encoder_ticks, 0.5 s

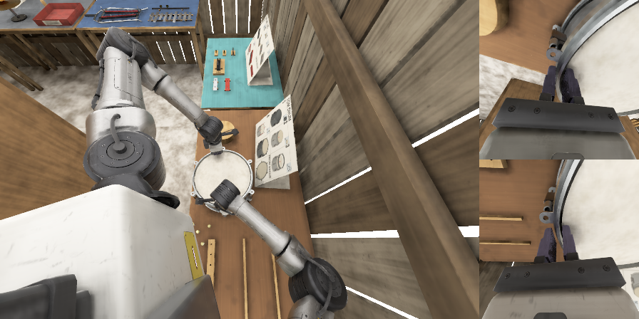R joints 53 -15 -108 97 -126 89 -55, 182 192 181, 0 0 -100, 11 99 0, 15. L joints 74 94 -128 127 -128 50 41, 212 454 180, 0 0 -100, -11 -99 0, 15. Torso joints 760. Base. Head 70 64. Camera 182 58 868, 15 41 -90, 94 -35 0
2653,1872,821,3154,619,3056,1424,15,2895,3114,594,3493,589,2612,2516,15,760,0,0,2048,2840,2778

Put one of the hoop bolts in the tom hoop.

2665,1870,833,3172,631,3071,1433,15,2903,3141,619,3516,612,2643,2491,15,760,0,0,2048,2840,2778
